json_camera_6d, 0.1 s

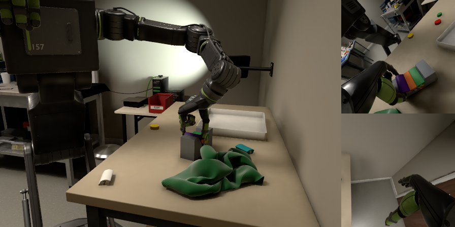R -229 -149 406, 0 97 26, 49 23 -84, 96, tips 15 -12 123, 21 106 124, 4 106 125, -13 107 122, -28 104 102. L 72 64 803, 1 96 26, 85 14 -52, 33, tips 16 -13 124, 15 -79 125, 6 -45 63, -10 -43 56, -22 -42 51. Base. Camera 346, 0 -97 -26
{"right": {"position": [-0.229, -0.149, 0.406], "rotation": [0.872, -0.124, 0.474, 0.490, 0.229, -0.841], "gripper": 0.096, "thumb": [0.015, -0.012, 0.123], "index": [0.021, 0.106, 0.124], "middle": [0.004, 0.106, 0.125], "ring": [-0.013, 0.107, 0.122], "little": [-0.028, 0.104, 0.102]}, "left": {"position": [0.072, 0.064, 0.803], "rotation": [0.535, -0.225, 0.815, 0.845, 0.136, -0.517], "gripper": 0.033, "thumb": [0.016, -0.013, 0.124], "index": [0.015, -0.079, 0.125], "middle": [0.006, -0.045, 0.063], "ring": [-0.010, -0.043, 0.056], "little": [-0.022, -0.042, 0.051]}, "base": [0.000, 0.000, 0.000]}

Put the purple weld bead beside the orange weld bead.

{"right": {"position": [-0.229, -0.149, 0.406], "rotation": [0.872, -0.124, 0.474, 0.490, 0.230, -0.841], "gripper": 0.096, "thumb": [0.015, -0.012, 0.123], "index": [0.021, 0.106, 0.124], "middle": [0.004, 0.106, 0.125], "ring": [-0.013, 0.107, 0.122], "little": [-0.028, 0.104, 0.102]}, "left": {"position": [0.071, 0.067, 0.803], "rotation": [0.534, -0.225, 0.815, 0.846, 0.135, -0.516], "gripper": 0.018, "thumb": [0.016, -0.021, 0.124], "index": [0.015, -0.071, 0.125], "middle": [0.006, -0.045, 0.063], "ring": [-0.011, -0.043, 0.055], "little": [-0.021, -0.041, 0.051]}, "base": [0.000, 0.000, 0.000]}
